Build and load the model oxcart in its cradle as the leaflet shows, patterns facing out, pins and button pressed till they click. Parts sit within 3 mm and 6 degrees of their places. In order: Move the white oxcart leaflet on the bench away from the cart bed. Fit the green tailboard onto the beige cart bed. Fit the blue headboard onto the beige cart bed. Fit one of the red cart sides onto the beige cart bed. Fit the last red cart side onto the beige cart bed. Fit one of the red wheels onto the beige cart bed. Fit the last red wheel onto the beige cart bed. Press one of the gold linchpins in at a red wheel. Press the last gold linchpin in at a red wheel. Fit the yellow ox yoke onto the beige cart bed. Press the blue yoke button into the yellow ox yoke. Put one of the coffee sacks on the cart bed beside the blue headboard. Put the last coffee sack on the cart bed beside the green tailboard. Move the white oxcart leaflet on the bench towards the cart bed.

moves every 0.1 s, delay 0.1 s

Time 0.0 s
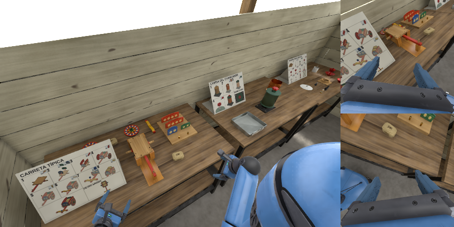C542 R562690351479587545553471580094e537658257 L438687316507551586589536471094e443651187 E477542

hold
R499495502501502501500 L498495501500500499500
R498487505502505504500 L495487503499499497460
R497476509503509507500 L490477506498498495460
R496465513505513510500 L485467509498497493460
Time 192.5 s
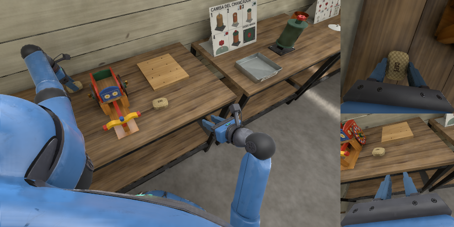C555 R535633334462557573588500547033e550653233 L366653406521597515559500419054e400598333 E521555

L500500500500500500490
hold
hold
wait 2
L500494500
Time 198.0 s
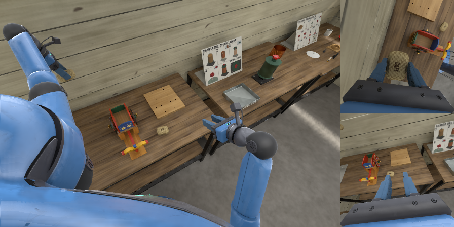C555 R535632334462557573588500547033e550654234 L366633406521597515559500419054e399594334 E521555

R500492500e500489497 L500492500e500490500
Re500496499 L500496500
hold
hold
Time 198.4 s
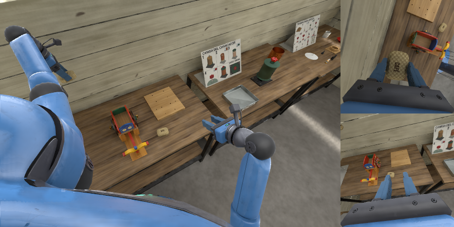C555 R535634334462557573588500547033e550653233 L366634406521597515559500419054e399594334 E521555

hold
hold
L506505499500501500500
L513514499499501499500
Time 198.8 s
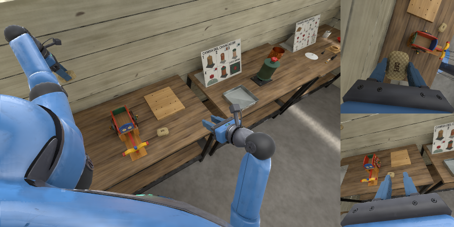C555 R535634334462557573588500547033e550653232 L366634406521597515559500419054e399594334 E521555

R501499499 L523524499498502498500
L530531498498502498500
L537538495497502498500
L542542492497503497500
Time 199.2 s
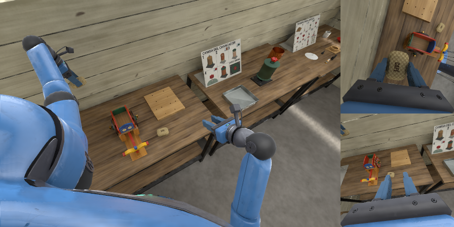C555 R535633334462557573588500547033e550653232 L377646405524596512556496417054e404603333 E521555

L544542488497504497500
L544540485496503497500
L545539482496503497500
L545538479496503497500
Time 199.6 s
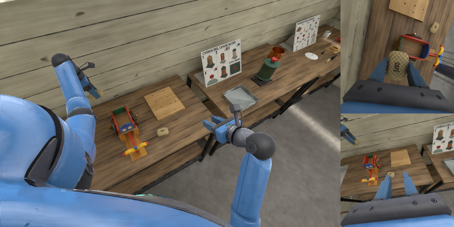C555 R535633334462557573588500547033e550653233 L396665399528596505552489415054e415619327 E521555

L544537476496503498500
L543534474496503498500
L539530473496503498500
L533525475496503498500
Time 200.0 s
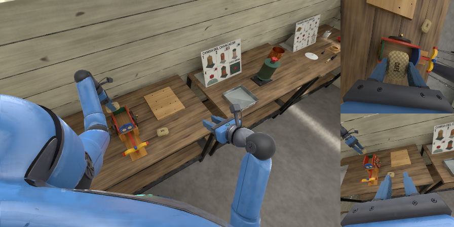C555 R535633334462557573588500547033e550653232 L415681388531595498548483414054e426633317 E521555

L524517480497502498500
L516511486
L507505493499501499500
L502501498
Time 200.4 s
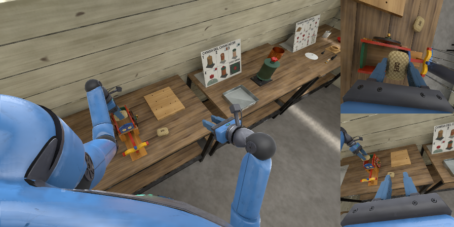C555 R535633334462557573588500547033e550653233 L425688380532594494545479413054e433640309 E521555

L500500500500500500500
hold
hold
hold
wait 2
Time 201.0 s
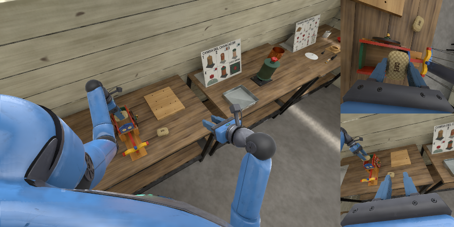C555 R535633334462557573588500547033e550653233 L425689380532594493545479413054e433641309 E521555

hold
L500507500
L500515499
L501520498
L501522499
